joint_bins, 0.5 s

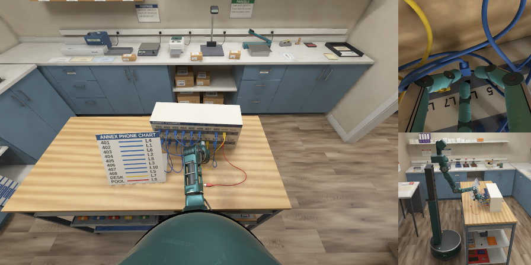R joints -5 17 79 -26 -78 -27, 628 -4 64, 79 6 -62, 42 69 59, 23, tips 0 -16 152, 23 13 152, -14 8 153. Torso joints 837. Base. Head 0 50. Camera 107 0 828, 64 0 -77, 0 -100 0

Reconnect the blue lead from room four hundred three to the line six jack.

122 144 113 115 109 123 40 128 128 128 128 128 128 128 128 128 128 128 128 128 128 128
